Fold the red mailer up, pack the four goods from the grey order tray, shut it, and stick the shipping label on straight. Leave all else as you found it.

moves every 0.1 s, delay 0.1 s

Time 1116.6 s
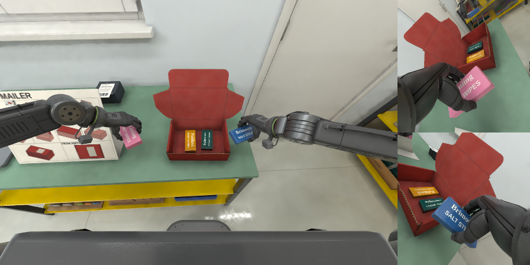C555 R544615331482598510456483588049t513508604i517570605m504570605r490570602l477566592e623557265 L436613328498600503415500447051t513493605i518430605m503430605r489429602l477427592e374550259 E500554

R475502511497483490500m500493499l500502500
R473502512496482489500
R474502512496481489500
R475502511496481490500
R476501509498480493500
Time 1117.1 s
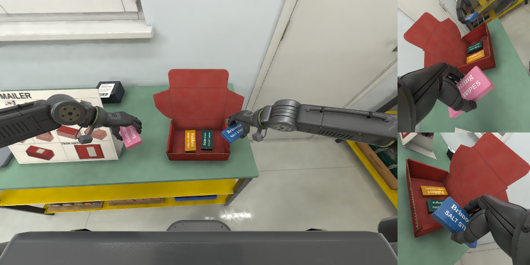C555 R535616335494600503436494577049t513508604i517570605m504570605r490570602l477567592e616555279 L436613328498600503415500447051t513493605i518430605m503430605r489429602l477427592e374550259 E500554

R478501506499480496500
R479501505500479499500e481494521
R479501504500479500500
R479501504500479500500 Lt502476496
R480502504500479500500
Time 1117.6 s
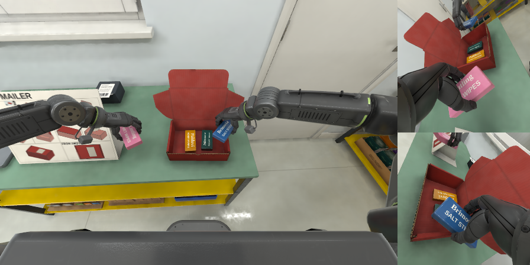C555 R526618338500600500416500554049t513508604i517570605m504570605r490570602l477568592e607553290 L436613328498600503415500447051t513493605i518430605m503430605r489429602l477427592e374550259 E500554

R480503505501478500500
R480505505501478500500
R479509506501478501500
R478515507500479501500
R478519508500479501500
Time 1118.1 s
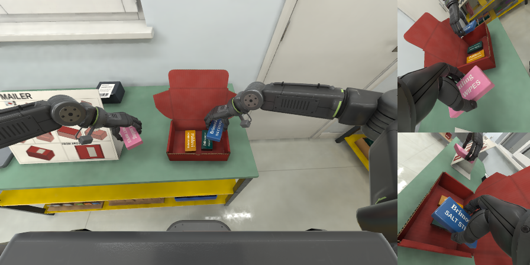C555 R517620341501600500403501525049t513508604i517570605m504570605r490570602l477568592e599556297 L436614328498600503415500447051t514493604i518430605m503430605r489430602l477427592e374550259 E500554

R480522508500480500500
R486530506501486500500e475521511
R492537503
R497538501
R500534499
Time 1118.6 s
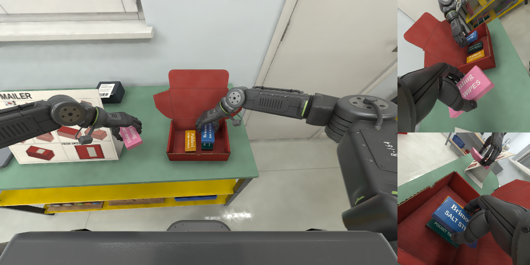C555 R509631344500600500400500500049t513508604i517570605m504570605r490570602l477568592e588565302 L436614328498600503415500447051t514493604i518430605m503430605r489430602l477427592e374550259 E500554

R501525499
R502517499
R501510499t500524496l500501500 Lt500477497
R501506499
R501503499
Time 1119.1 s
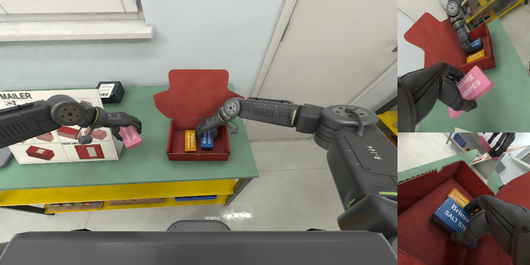C555 R509642344500600500400500500049t513508604i517570605m504570605r490570602l477568592e585571302 L436613328498600503415500447051t514493605i518430605m503430605r489430602l477427592e374550259 E500554

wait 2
Rt499518498i500490499m500495499r500497500
Rt500506500i500497500m500498500r500499500
Rt500499500i500501500m500501500r500501500l500501500
Rt500499500m500502500r500502500 Lt499476496
R501501499t500499500i500502500m500502500r500502500l500502500
Rt500498500i500502500m500503500r500503500
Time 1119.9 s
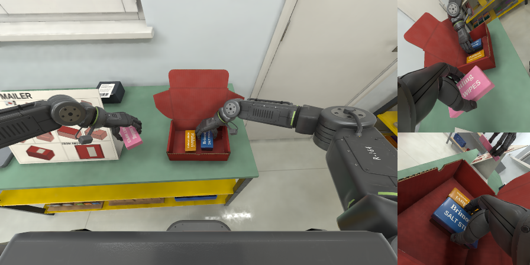C555 R509642345500600500400500500052t513506605i517571605m504571605r489571602l477570592e585572302 L436613328498600503415500447051t513493605i518430605m503430605r489430602l477427592e374550259 E500554

Rt500494500i500506500m500505500r500505500l500506499
Ri500507500m500506500r500506500l500507498
Ri500504500m500504500
Rt499499500l500504499
hold
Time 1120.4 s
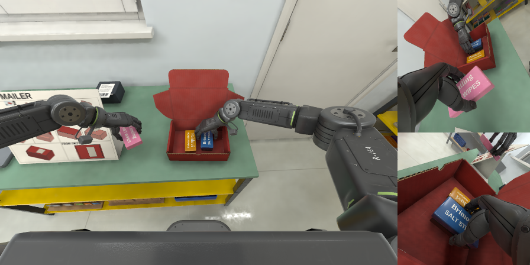C555 R509643344500600500400500500065t513500605i517578605m504578605r489577602l477577591e585572302 L436613328498600503415500447051t512493604i518430605m503430605r489429602l477427592e374550259 E500554

hold
hold
hold
R502499499
hold
hold
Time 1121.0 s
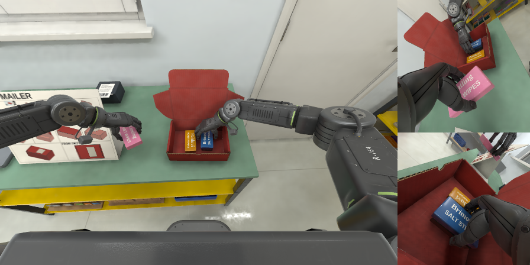C555 R509643344500600500400500500065t512500605i517578605m504578605r489578602l477579590e585572302 L436613328498600503415500447051t512493604i518430605m503430605r489429602l477427592e374550259 E500554

hold
R500491498
R500480498500501500500e504487502
R501466498500502500500
R504456497500503500500 L503499499t501476497m501507499
R508453495499506500500 L517500503500502500500
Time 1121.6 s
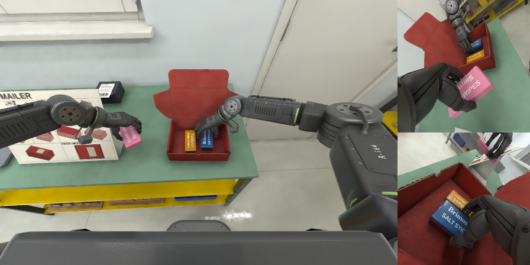C555 R509637344500600500400500501065t512500605i517578605m504578605r489578602l477579590e587568302 L436613328498600503415500447051t512493604i518430605m503430605r489429602l477427592e374550259 E500554

R512455494498510501500e520470494 L533501508500504500500
R516460493497515501500 L546502512500506500500
R519466494496519501500 L551502513500506500500
R522469494495521501500 L551503513501506500500e525494546
R523471493495521502500 L549503513501507500500
